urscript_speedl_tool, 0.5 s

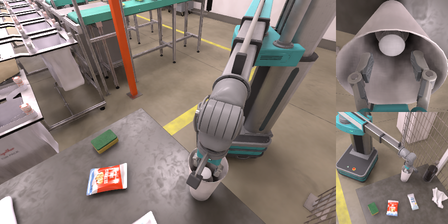R 93 431 212, 0 100 0, -86 0 50, 46. Camera 593, -2 70 71, 100 3 0

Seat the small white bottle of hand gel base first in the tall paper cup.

speedl(in_tool([0.000, 0.000, -0.099, 0.00, 0.00, 0.00]), a=5)
rq_move(89)
